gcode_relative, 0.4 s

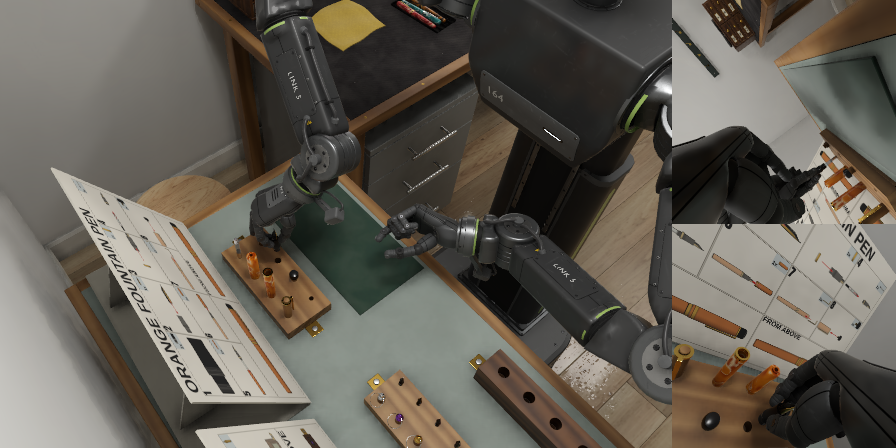R 515 -150 92, -1 0 -100, 87 -49 -1, 6, tips 12 30 104, 20 48 105, 5 48 105, -9 35 48, -18 35 43. L 385 -21 103, 96 -26 -14, 26 97 0, 11, tips 12 -23 104, 13 -56 105, 5 -37 62, -8 -34 55, -18 -33 50. Base. Camera 791 344 917, -37 -45 -81, -78 63 0

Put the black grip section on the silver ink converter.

T1 G91 G1 X7.0 Y-7.6 Z22.9 A0.0 B0.0 C34.0 S0.0
T1 M100 (thumb) 0.8 2.5 -1.0
T1 M100 (index) -0.1 -1.5 -0.4
T1 M100 (middle) -0.3 -1.9 -1.0
T1 M100 (ring) -0.3 1.2 -1.1
T1 M100 (little) -0.4 1.4 -1.3
T2 G91 G1 X9.4 Y-15.5 Z-1.7 A0.1 B0.5 C0.0 S4.6
T2 M100 (thumb) 0.1 -3.9 -0.8
T2 M100 (index) 0.7 3.5 -1.1
